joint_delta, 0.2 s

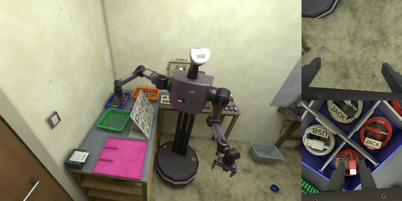R joints 91 120 -124 67 -58 12 -23, 43 -724 840, 0 0 -100, -90 44 0, 24. L joints -17 0 20 119 25 -104 -43, 323 368 841, 0 0 -100, 0 100 0, 110. Torso joints 778. Base. Camera 991 143 1818, -72 -37 -59, -46 89 0

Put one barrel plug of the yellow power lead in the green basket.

R443523590552462490486500 L501500501499500500499500 B500500500
